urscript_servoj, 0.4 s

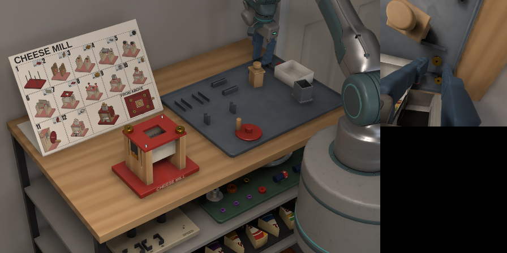R joints 18 59 69 3 47 68, 710 -213 58, 9 1 -100, 100 4 9, 34. Torso joints 269. Base. Camera -759 1073 1165, 67 -45 -59, -56 -83 1
servoj([0.3162, 1.0344, 1.2018, 0.0487, 0.8206, 1.1845])
rq_move(159)
set_torso([0.269])
set_base([0.000, 0.000, 0.0000])

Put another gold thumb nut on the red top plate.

servoj([0.3156, 1.0395, 1.2036, 0.0489, 0.8116, 1.1847])
